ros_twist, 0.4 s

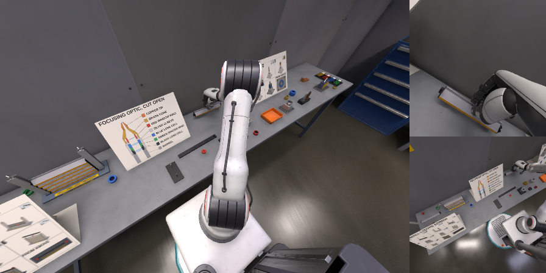R 678 -366 71, 24 -3 -97, 97 -8 24, 0, tips 21 58 176, 33 75 178, 9 76 177, -15 61 79, -32 60 72. Base. Head -34 52. Camera 4 112 778, 51 -34 -79, -56 -83 0

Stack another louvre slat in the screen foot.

twist: {linear: {x: -0.080, y: 0.064, z: 0.077}, angular: {x: 0.01, y: 0.10, z: -0.02}}
gripper: {position: 0.000}
thumb: {thumb_x: 0.000, thumb_y: 0.000, thumb_z: 0.000}
index: {index_x: 0.000, index_y: 0.000, index_z: 0.000}
middle: {middle_x: 0.000, middle_y: 0.000, middle_z: 0.000}
ring: {ring_x: 0.000, ring_y: 0.000, ring_z: 0.000}
little: {little_x: 0.000, little_y: 0.000, little_z: 0.000}
cmd_vel: {linear: {x: 0.000, y: 0.000}, angular: {z: 0.000}}
head: {pan: 0.00, tilt: 0.00}
